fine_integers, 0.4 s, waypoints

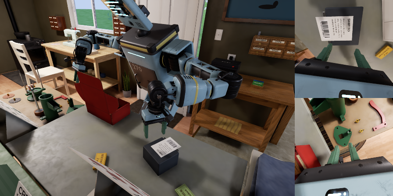R 440 -341 945, 34 0 -94, 0 -100 0, 30. L 400 427 930, -1 -1 -100, 92 -39 -1, 70. Base. Camera 817 826 1424, -59 -64 -48, -74 67 2
44024,-34084,94535,30941,-29,5429,2984,40041,42713,93029,26151,17400,-188,7024,0,0,0

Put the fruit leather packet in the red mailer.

44029,-34074,94534,30917,-50,5414,2984,42087,51819,92748,25320,18618,28,7024,-3,-1,0
